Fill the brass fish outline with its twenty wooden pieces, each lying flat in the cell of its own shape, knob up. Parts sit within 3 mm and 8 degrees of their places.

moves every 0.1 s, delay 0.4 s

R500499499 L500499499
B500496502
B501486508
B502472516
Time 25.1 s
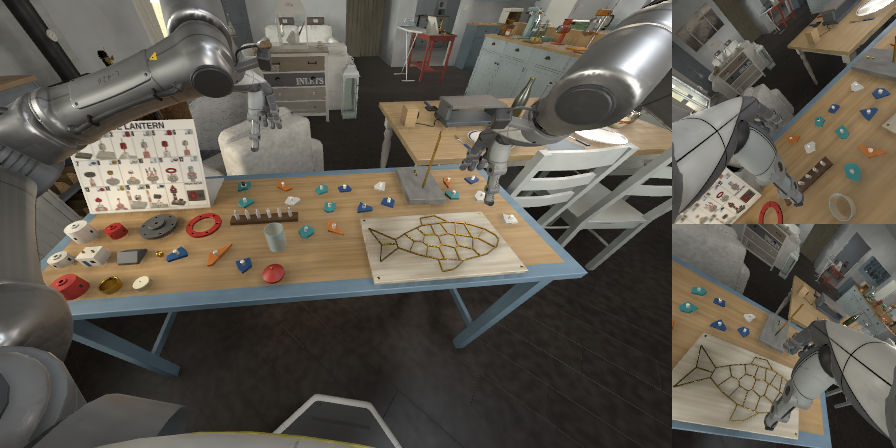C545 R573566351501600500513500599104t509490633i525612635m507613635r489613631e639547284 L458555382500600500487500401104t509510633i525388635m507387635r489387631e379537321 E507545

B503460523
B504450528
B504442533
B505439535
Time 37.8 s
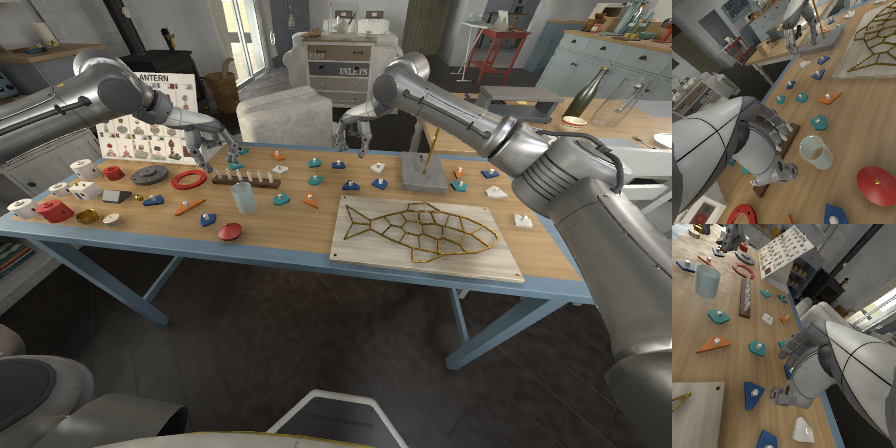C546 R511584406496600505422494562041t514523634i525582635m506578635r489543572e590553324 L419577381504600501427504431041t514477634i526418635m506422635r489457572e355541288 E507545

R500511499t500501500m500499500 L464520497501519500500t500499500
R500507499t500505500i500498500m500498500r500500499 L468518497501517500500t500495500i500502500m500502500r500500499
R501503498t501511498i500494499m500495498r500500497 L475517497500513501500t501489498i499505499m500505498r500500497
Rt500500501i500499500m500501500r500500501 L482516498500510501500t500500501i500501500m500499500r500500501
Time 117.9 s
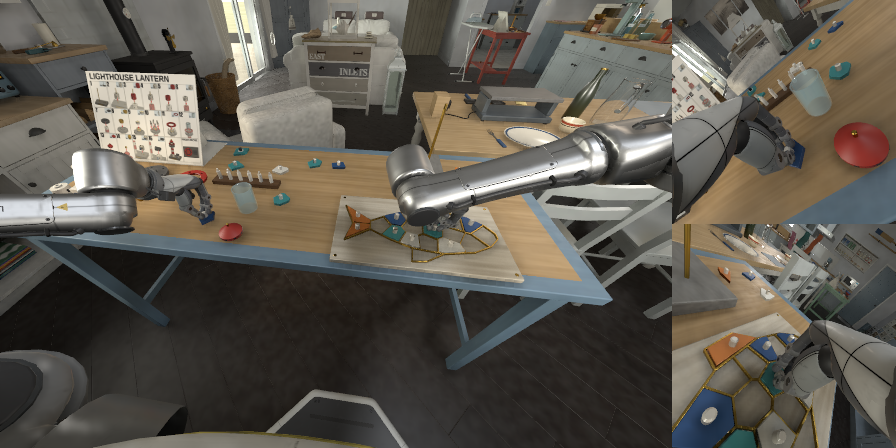C545 R563602353511599506598489516004t517538634i527559637m506559635r489547560e609525312 L407600366501600507483507402003t517461634i526441636m507443635r489455562e351524269 E507545

R507484505500498500500t498488500i499514499m500513500r500499506e499478493 L533473499499512502500t501487496
R514482511499496500500r500499506e503477490 L545473499498517501500t501487496
R521485518499493500500t499497500r500498505e510486488 L556476499498522501500t501487496
R529491526499490500500e517497487 L563481500498525502500t501487496e514502543
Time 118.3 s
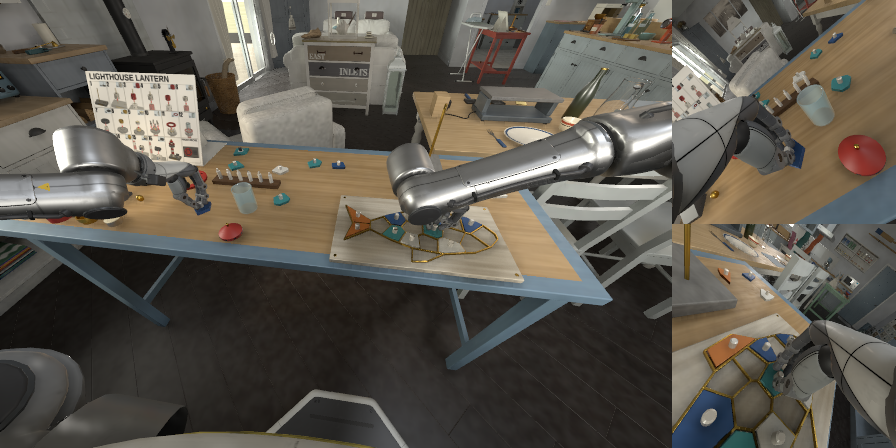C545 R563600353511599507598488516012t516535634i527562636m506563635r489546561e608521312 L409592366502600507481507402003t517461634i526441636m507443635r489454560e351522268 E507545

R536495533499488500500t500502500e521504486 L566487500497525502500t500487496
R541497537499487501500r500500501e523507485 L566491500497525501500t500487496
R543498537500486500500e523513486 L565495499498526500500t500487496
R542498538500486500500 L565498499498526500500t500487496
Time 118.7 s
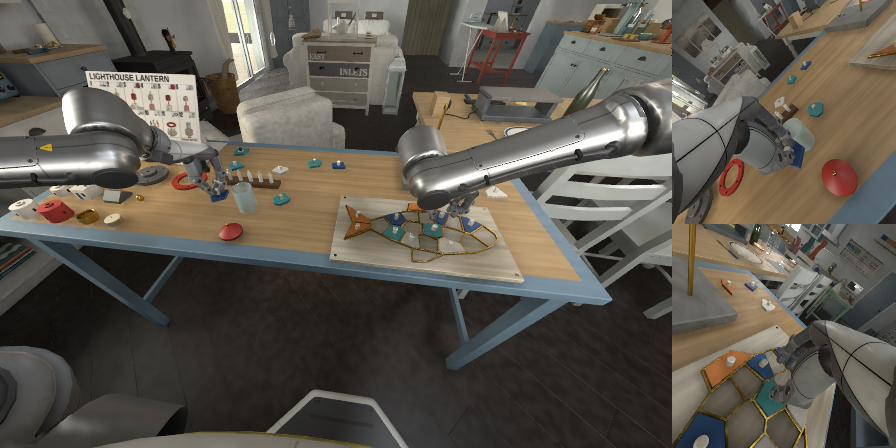C545 R570593360510599506596489524036t514523634i526576635m506576635r489544570e612513306 L430581366501600504453504412002t517461634i526441636m507443635r489453560e356522282 E507545

R542498538500486500500 L565499500497525499500t500487496
R542498539501485500500 L564500501497525499500t500487496
R542499539501485500500 L563500501498525499500t500487496
R543499538501486500500e505510498 L564499501498525499500t500487496e552508546
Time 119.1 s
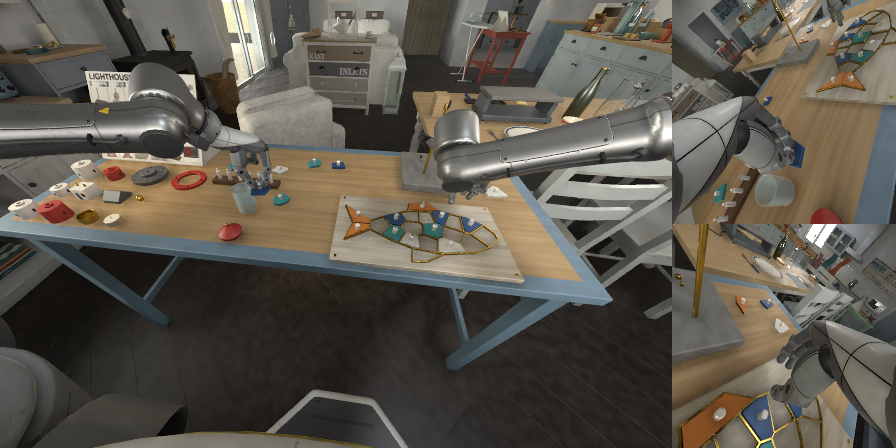C545 R586592376509599505590490543035t514525634i526576635m506576635r489543571e620516300 L458578366499600500423499436002t517461634i526441636m507443635r489453560e367524304 E507545

R543500537501486500500e502510502 L564499500497525499500t500488495e558508542
R542499538501486500500e499513506 L565500500497526499500t500488495e563511539
R541499539501486500500e495516511 L565500500498526498500t500488496e568516535
R539500538501486500500e490518515 L564501500498525498500t500488496e571517530
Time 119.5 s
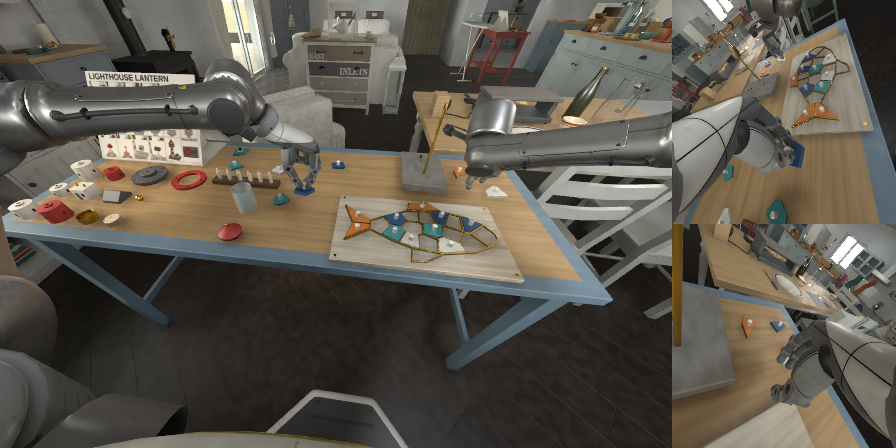C546 R604592393507600504579492561035t514525634i526576635m506576635r489543571e624520298 L485578366499600496405497470002t517461634i526441636m507443635r489453560e387527324 E507545

R535501535501487500500 L563505499497525498500t500487496e576518523
R531503530501489500500 L562510499497524497500t500487496e578519516
R524506523501492500500 L556516500498522497500t500487496
R516510516501494499500 L548520500499519498500t500487496
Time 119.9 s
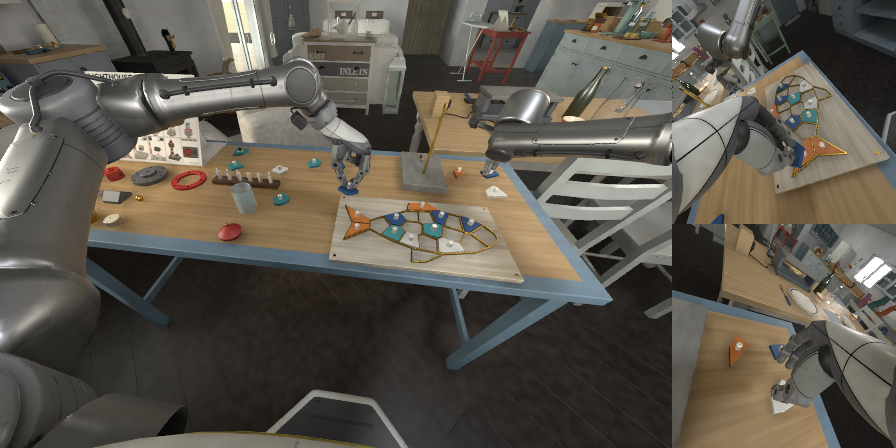C546 R620592408506600504566493574035t514525634i526576635m506576635r489543571e623524300 L510578367498600492400498504002t517461634i526441636m507443635r489453560e407531336 E507545

R509511510501496499500 L536522499499515498500t500487496
R504512505501498499500 L526522499500511499500t500487496
R500509501 L516520499500506499500t500487496
R499506499 L509516499500503499500t500487496
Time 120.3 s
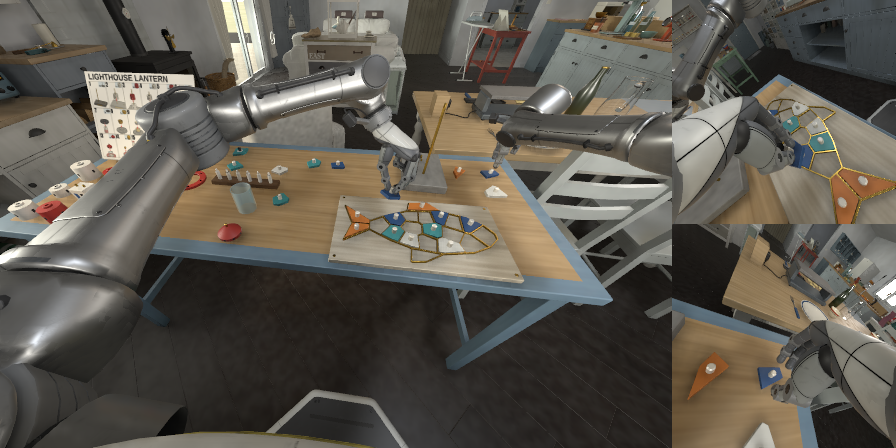C546 R634595422504600504552494585035t514525634i526576635m506576635r489543571e615533308 L539584367497599488410503543002t517461634i526441636m507443635r489453560e447541343 E507545

L503512499t500487496m500505498
L499509499t499487496
L499506499501500500500t499487496
L499503499t499488496
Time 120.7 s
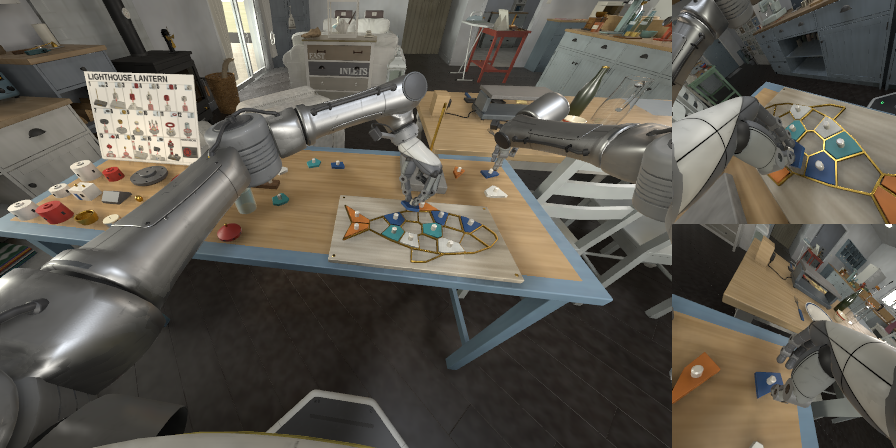C546 R636600424505600505550493587035t514525634i526576635m506576635r489543571e613537310 L550593367497599486417505555002t517461634i526441636m507443635r489453560e461547342 E507545

Lt499488496m499506497
Lt499488496
Lt499488496
Lt499487496
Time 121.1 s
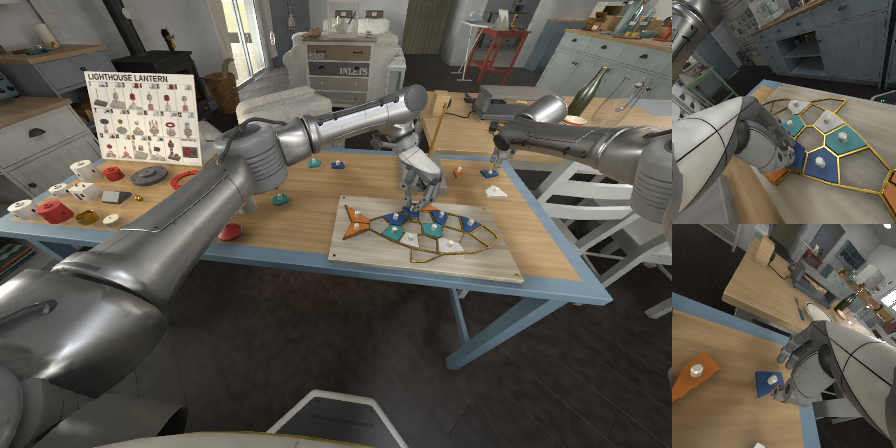C546 R636600424505600505550493586035t514525634i526576635m506576635r489543571e613538310 L551597367497599487417505556002t517461634i526441636m507443636r489453560e461549342 E507545

Lt499487496m500505498
Lt499488496
R497498497 L498499499t499488496
R496497497 L497499499t499488495e501498499
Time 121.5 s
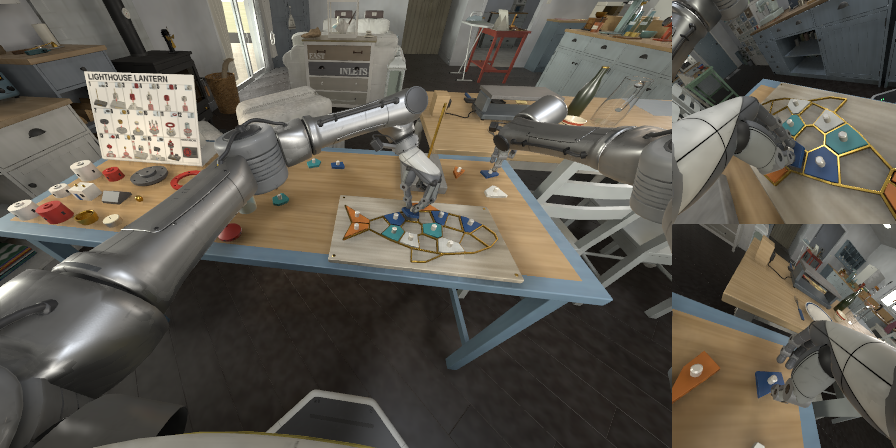C546 R636600424505600505550493586035t514525634i526576635m506576635r489543571e613538310 L551598367497599487417505556002t517461634i526441636m506443635r489453560e461549342 E507545

Lt499488495
Lt499488496
Lt499488496
R499499498 Lt499488496
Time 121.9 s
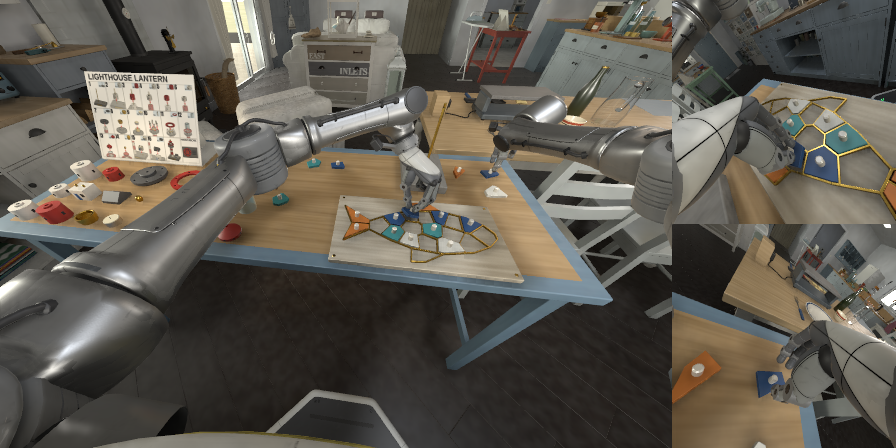C546 R636600424505600505550493586035t514525634i526576635m506576635r489543571e613538310 L551598367497599487417505556002t517461634i526441636m507443636r489453560e461549342 E507545

R498501498t500502500i500498500m501498500 Lt499487496
R498506498t501504500i500496500m501496500 L499502499499502499500t499487496
R498510498t501504500i500496500 L500505499t499487496
R499510498t501504500i500496500m500496500 L500506499499501500500t499488496
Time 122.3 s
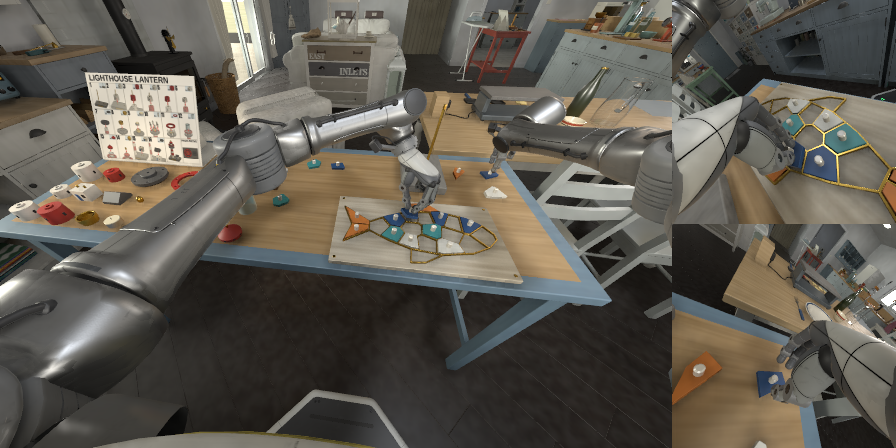C546 R636601424505600505550493586035t514525634i526576635m506576635r489543571e614538310 L550599367497599487417505556002t517461634i526441636m507443636r489453560e460549342 E507545

R499507498t501504500i500496500m500496500 L499504499t499488496
R498503498i500496500m500496500 L499501500t499488496
Rt500503500i500495500m500496500 L499500500t499488496
R498500498t500503500i500495500m500496500 L500500501t498488496
